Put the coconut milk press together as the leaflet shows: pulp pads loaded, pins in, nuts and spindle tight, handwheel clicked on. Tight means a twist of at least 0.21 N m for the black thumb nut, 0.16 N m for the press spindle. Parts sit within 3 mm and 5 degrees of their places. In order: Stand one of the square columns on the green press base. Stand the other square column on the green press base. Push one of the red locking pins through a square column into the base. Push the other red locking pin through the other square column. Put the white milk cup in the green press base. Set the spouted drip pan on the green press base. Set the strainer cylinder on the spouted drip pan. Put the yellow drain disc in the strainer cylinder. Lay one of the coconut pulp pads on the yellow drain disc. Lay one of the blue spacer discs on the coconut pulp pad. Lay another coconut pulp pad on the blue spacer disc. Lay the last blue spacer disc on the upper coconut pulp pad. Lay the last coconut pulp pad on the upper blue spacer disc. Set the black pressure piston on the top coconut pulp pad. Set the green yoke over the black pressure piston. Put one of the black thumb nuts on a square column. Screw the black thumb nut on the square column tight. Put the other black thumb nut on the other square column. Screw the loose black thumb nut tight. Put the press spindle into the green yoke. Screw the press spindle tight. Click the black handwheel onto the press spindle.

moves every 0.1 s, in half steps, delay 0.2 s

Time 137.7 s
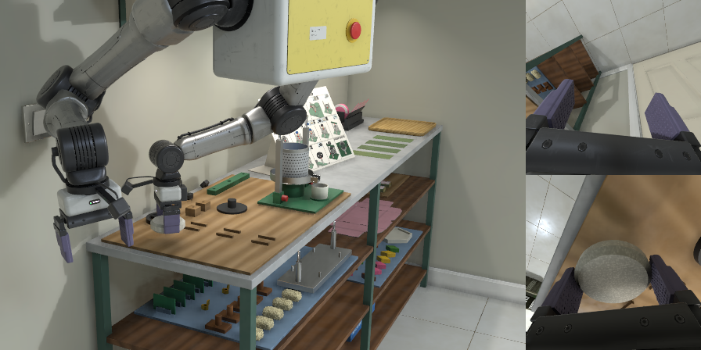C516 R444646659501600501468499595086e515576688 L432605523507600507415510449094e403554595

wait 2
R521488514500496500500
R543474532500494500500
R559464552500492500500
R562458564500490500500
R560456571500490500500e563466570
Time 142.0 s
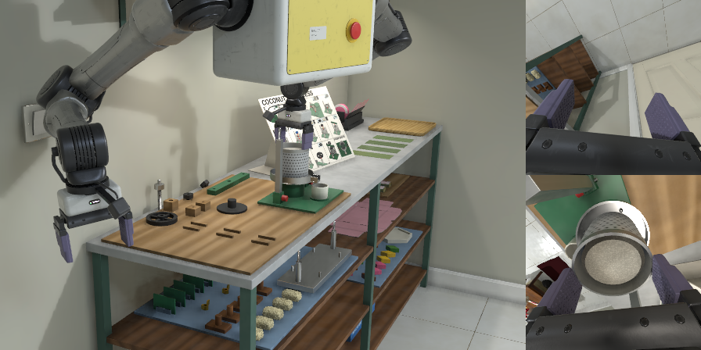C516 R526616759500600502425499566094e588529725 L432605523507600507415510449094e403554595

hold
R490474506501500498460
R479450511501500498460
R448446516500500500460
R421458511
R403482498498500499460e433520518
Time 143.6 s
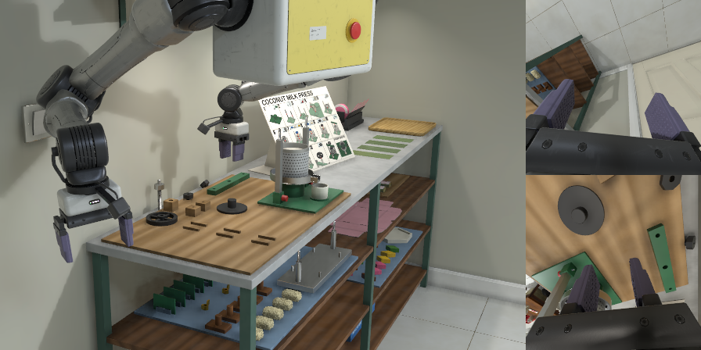C516 R478625744501600502425499566042e552547726 L432605523507600507415510449094e403554595

R508570436e497532479
R530552448
R536528464
R527512484498500501500
R509504496
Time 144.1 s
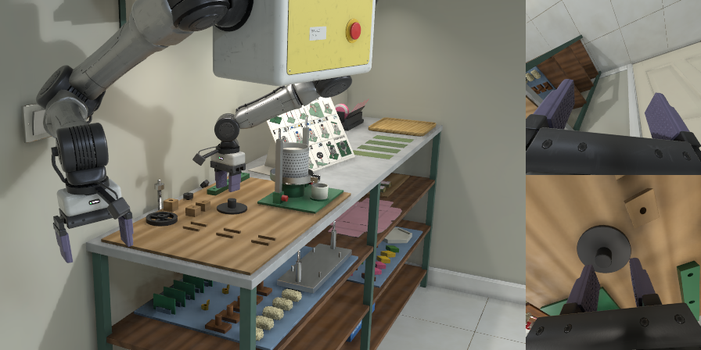C516 R479643728501600502425499566042e548557719 L432605523507600507415510449094e403554595

hold
hold
R500516500
R498532499
R497538497500498500500
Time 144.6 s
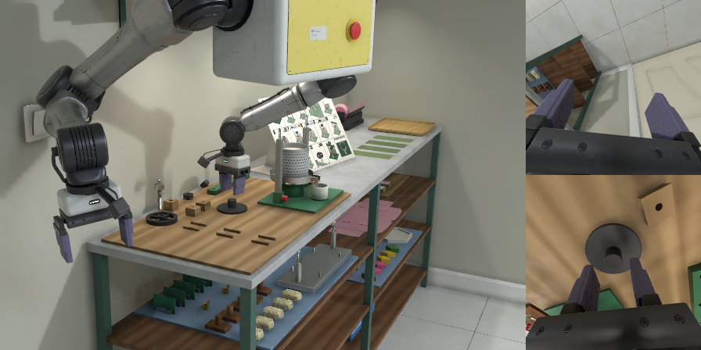C516 R481644727500600501425499566042e551557719 L432605523507600507415510449094e403554595

R500534500
R502532501
R502528501
R498516499
R498504499
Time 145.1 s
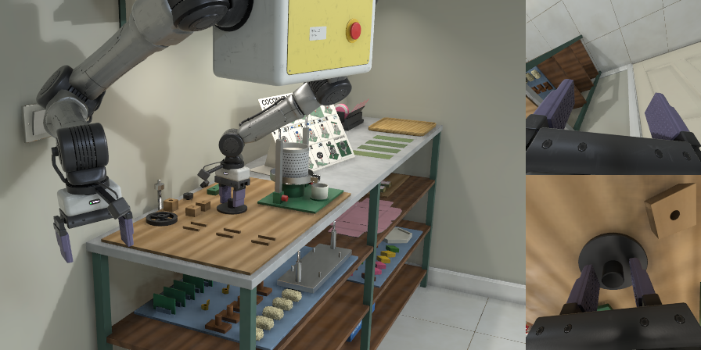C516 R481654727500600501424500566042e547562716 L432605523507600507415510449094e403554595

hold
R502500501502500499475
hold
hold
hold
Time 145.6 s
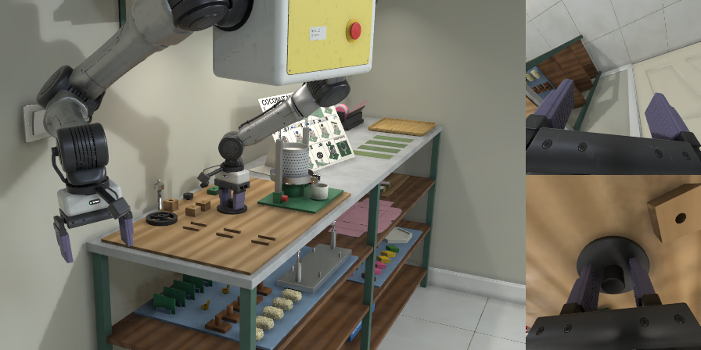C516 R481655727501600502424499565041e546563715 L432605523507600507415510449094e403554595

hold
hold
R500496500
R500480500
R499462502499500502490
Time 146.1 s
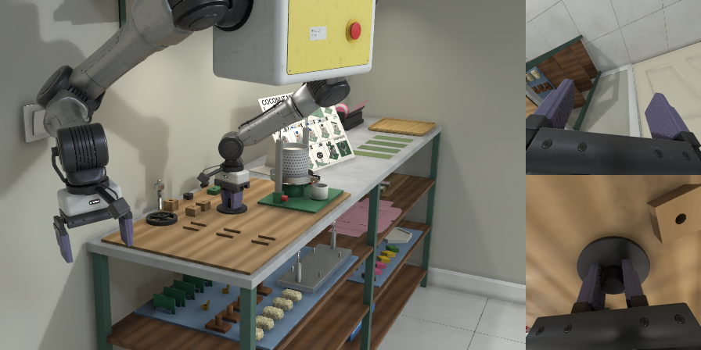C516 R481655727501600502424499565025e546563715 L432605523507600507415510449094e403554595

R499454502
R499458502498500499500
R500474500
hold
hold
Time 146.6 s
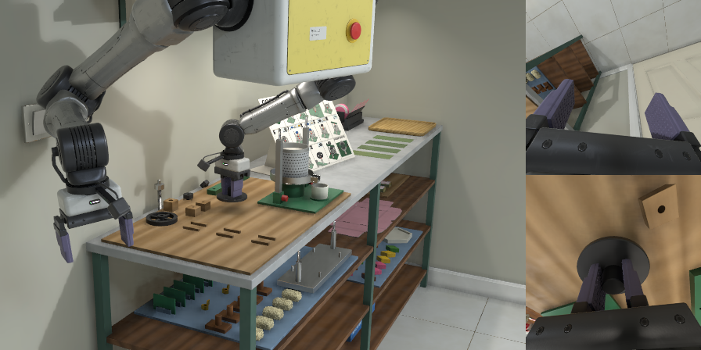C516 R481645727500600501424499566025e550559718 L432605523507600507415510449094e403554595

hold
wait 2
L498500499
R502500499500502500500 L494500500500502500500 B500498503
R507500496500504500500 L489500501 B501496506
R514500495500504500500 L487500501500504500500 B502494509
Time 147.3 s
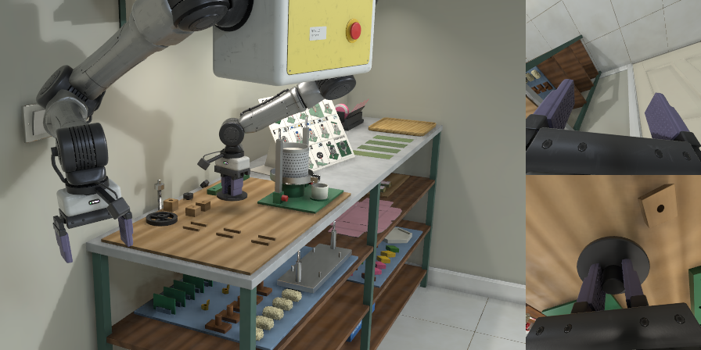C516 R481645727500600501425500566025e551558718 L432605523507600507415510449094e403554595

R514498495500504500500 L481500501500504500500 B502493511
R517498490500506500500 L479500501500506500500 B502491513
R519500489500506500500 L473500501500506500500 B503490516
R523500491500506500500 L470502503500506500500 B503488518
R519498489500508500500 L465500501500508500500 B502487519
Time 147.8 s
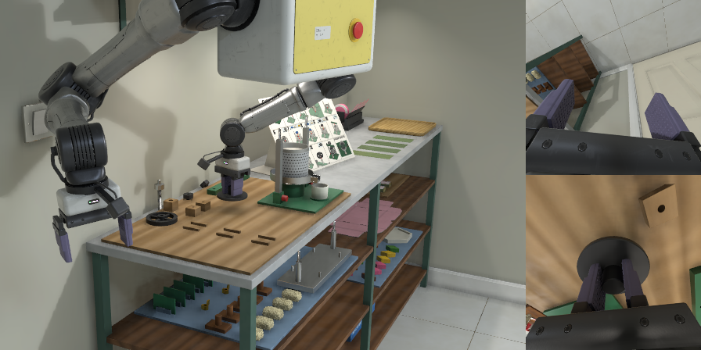C516 R481645727500600501425499566025e551558723 L432605523507600507414510449094e405552595

R526500486500510500500 L469500500500508500500 B503487521
R524500488500508500500 L462500503500508500500 B503486522
R520498487500508500500 L458498504500510500500 B503485522
R526500486500510500500 L464500503500510500500 B503485522
R524500488500510500500 L462500505499508502500 B502485522
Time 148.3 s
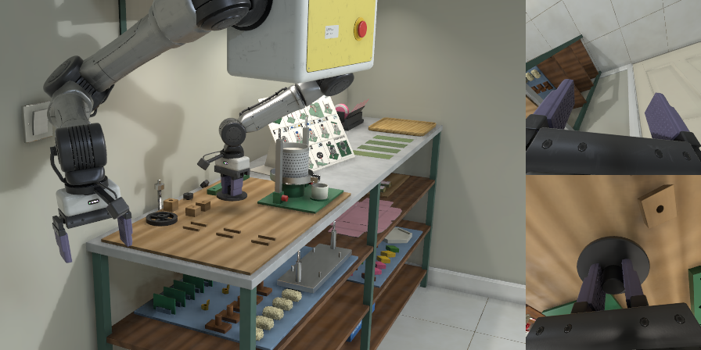C516 R481645727500600501425499566025e551558732 L432605523508599507415510449094e407549596

R522500487500508500500e514494504 L460500502500508500500 B502486522
R521500489500506500500 L462500503500508500500 B502487521
R517498492500506500500 L464500503500508500500 B501487519
R517500490498508499500 L470500503500506500500 B500488517
R517500492500506500500 L472500503500506500500 B501490515
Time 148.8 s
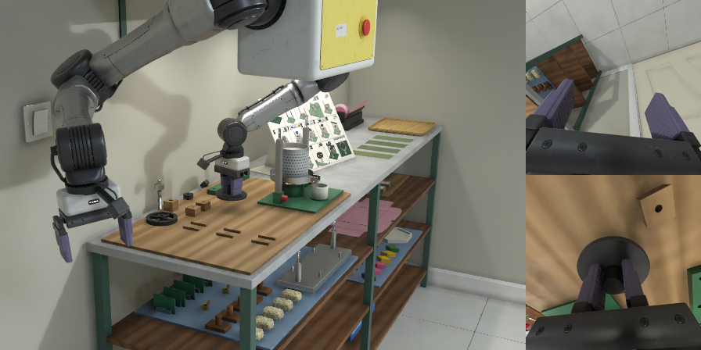C516 R481645727500600502424499565025e548557742 L432605524507599507415510449094e411546596

R512500493500504500500 L475500502499506502500 B501492513
R508498494500504500500 L477500500499504502500 B500493511
R510500494500504500500 L490500499500502500500 B500494508
L491500502500502500500 B500496505
R500498500
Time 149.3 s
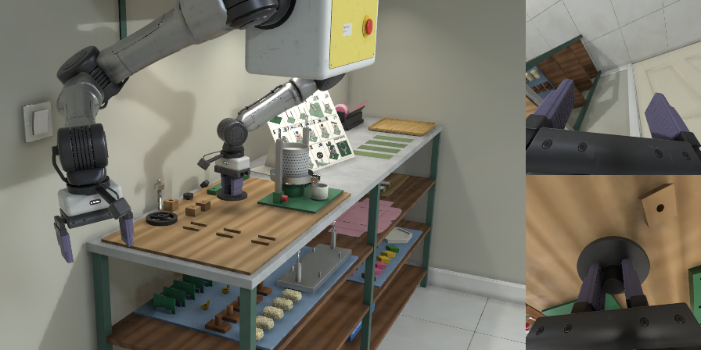C516 R481645727500600501424499565025e547557748 L433605523507600507415510448094e414544596

hold
R501500498
hold
hold
R496474509 L500500500
R491446520
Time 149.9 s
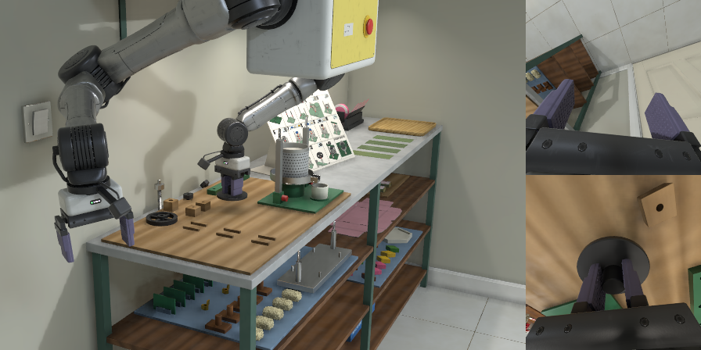C516 R481645727500600502424499566025e546557749 L433605524507600507415510449094e415544597

R488424532
R493414535
R502410540
R514412543
R528418544
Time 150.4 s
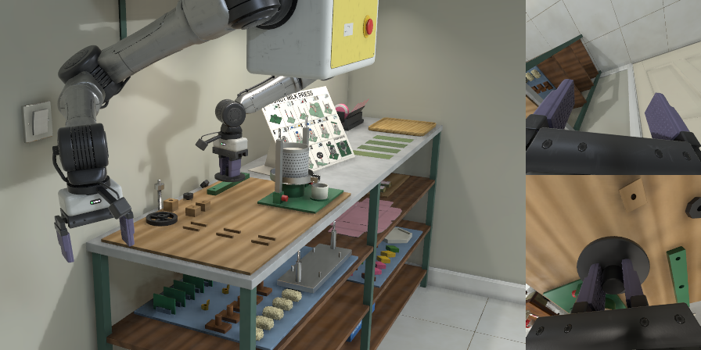C516 R479629733500600502424499566025e549548754 L433605524507600507415510449094e415544597

R540422545
R555432543
R566442542
R576458540
R583472538
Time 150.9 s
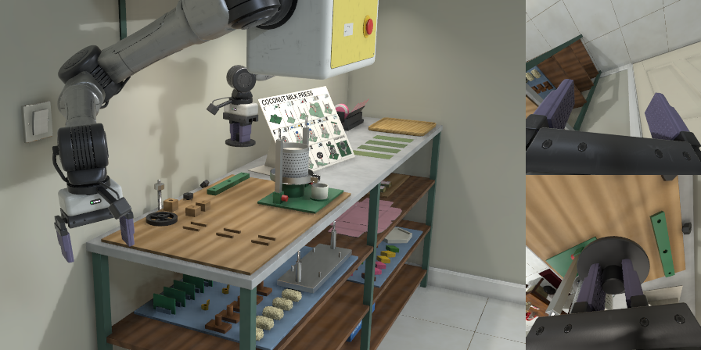C516 R488607746500600502424499565025e562531761 L433605524507600507415510449094e415544597

R588486535
R591500532
R592518528
R587532523
R562542514
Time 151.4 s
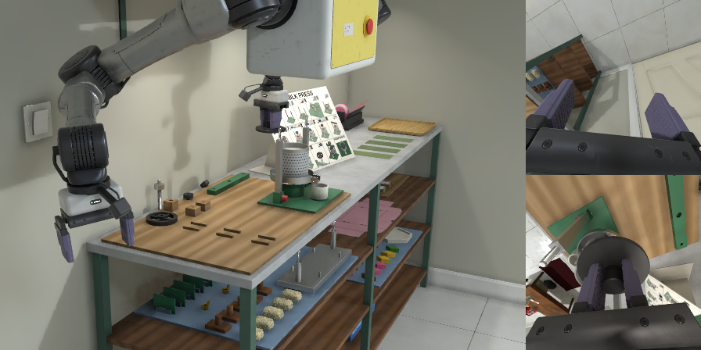C516 R511601756500600502424499566025e580513760 L433605524507600507415510449094e415544597

R535544507
R516528502
hold
hold
hold
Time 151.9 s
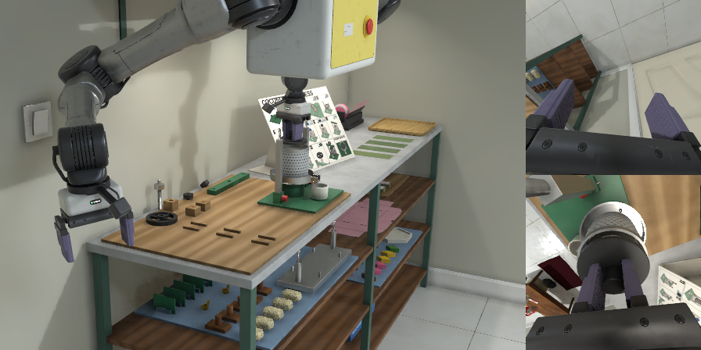C516 R526610759500600501424499565025e585509759 L433605524507600507415509449094e415544597

hold
hold
R500510500
R498520499501502498500
R499522498
R500520500
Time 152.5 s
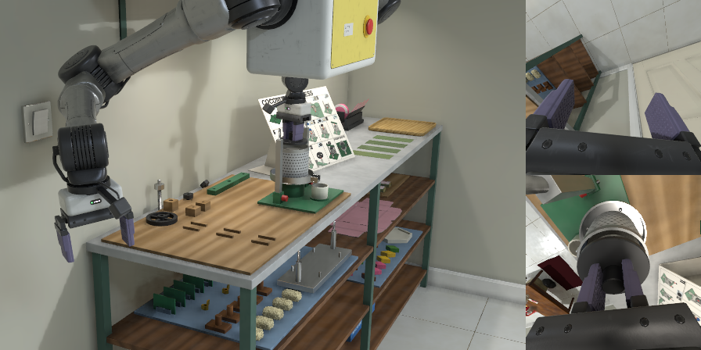C516 R526611759500600502424499566025e584509759 L433605524507600507415510449094e415544597

R501518502
R500516500
R500510500
hold
hold
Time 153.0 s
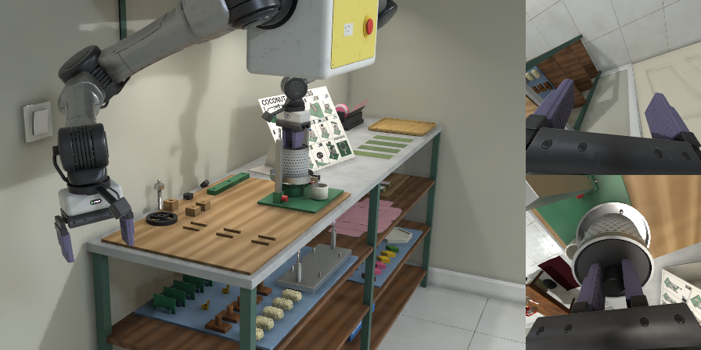C516 R526617759501600502425500566025e583514759 L433605524507600507415509449094e415544597

hold
hold
hold
R502500501500500500514
R502500501500500500513
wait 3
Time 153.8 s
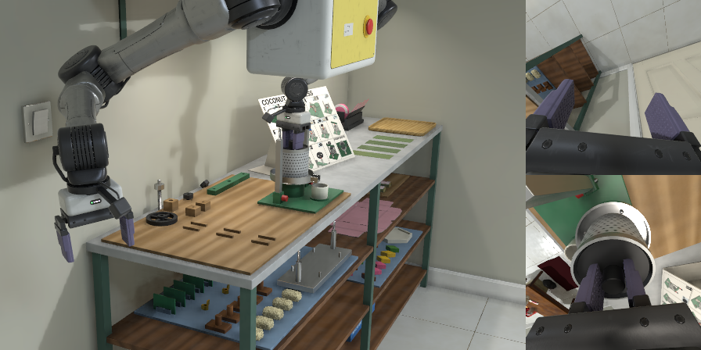C516 R526617759501600502425499566033e583514759 L433605524507600507415510449094e415544597

hold
R500484500
R500458500
R486444507500498500507
R462448519500494500500
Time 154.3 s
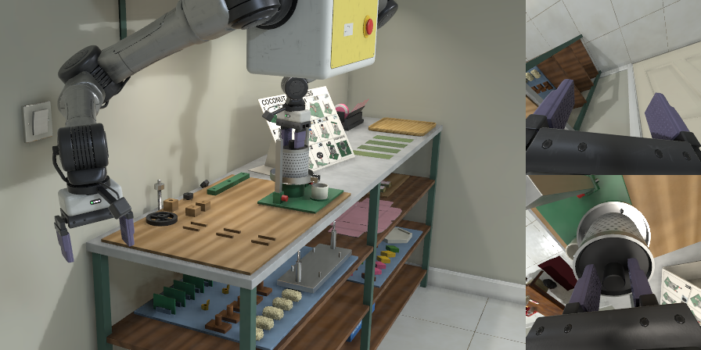C516 R526615759501600502425500566038e583513759 L433605524507600507415509449094e415544597

R441474530500492500500
R426512539500490500500
R419540543500490500500
R416552544500490500500e428574508
R420558547500490500500
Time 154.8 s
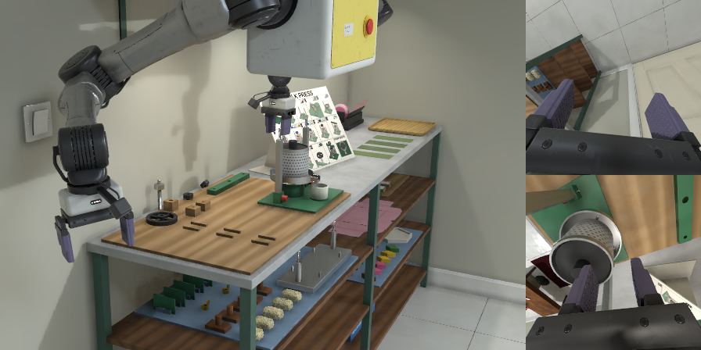C516 R512609767501600502421500561045e580515760 L433605524507600507415510449094e415544597

R422562548500488500500
R427568543500488500500
R428574539502490501500
R432578540502490501500
R437580537502490501500
